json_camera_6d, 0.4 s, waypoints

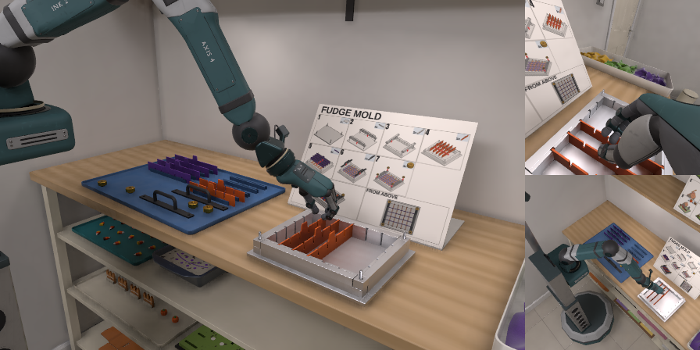R 127 78 902, 23 72 65, 81 22 -54, 11, tips 15 34 124, 24 59 125, 6 60 125. Base. Camera 1309, 0 -95 -33
{"arm": {"position": [0.127, 0.078, 0.902], "rotation": [0.530, -0.654, 0.539, 0.815, 0.217, -0.537], "gripper": 0.011, "thumb": [0.015, 0.034, 0.124], "index": [0.024, 0.059, 0.125], "middle": [0.006, 0.060, 0.125]}, "base": [0.000, 0.000, 0.000]}

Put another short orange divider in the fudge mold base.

{"arm": {"position": [0.067, 0.027, 1.008], "rotation": [0.186, -0.549, 0.815, 0.981, 0.062, -0.182], "gripper": 0.011, "thumb": [0.015, 0.034, 0.124], "index": [0.024, 0.060, 0.125], "middle": [0.006, 0.059, 0.125]}, "base": [0.000, 0.000, 0.000]}
